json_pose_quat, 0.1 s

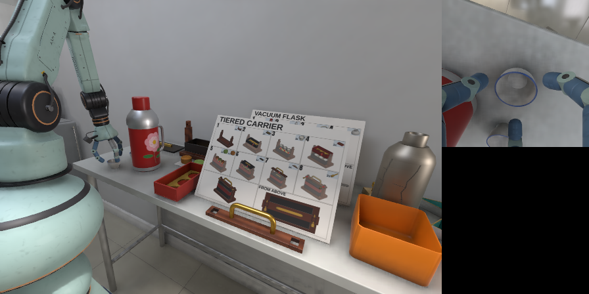R 322 86 900, 9 -11 -99, 44 90 -6, 70, tips 0 -43 147, 38 21 147, -37 21 147. Base. Camera -342 -585 1238, 91 25 -32, 27 -96 3
{"arm": {"position": [0.322, 0.086, 0.900], "rotation": [0.056, 0.223, 0.972, -0.041], "gripper": 0.070, "thumb": [0.000, -0.043, 0.147], "index": [0.038, 0.021, 0.147], "middle": [-0.037, 0.021, 0.147]}, "base": [0.000, 0.000, 0.000]}

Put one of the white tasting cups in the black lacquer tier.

{"arm": {"position": [0.322, 0.087, 0.884], "gripper": 0.065, "thumb": [0.000, -0.041, 0.146], "index": [0.036, 0.020, 0.147], "middle": [-0.036, 0.020, 0.147]}}
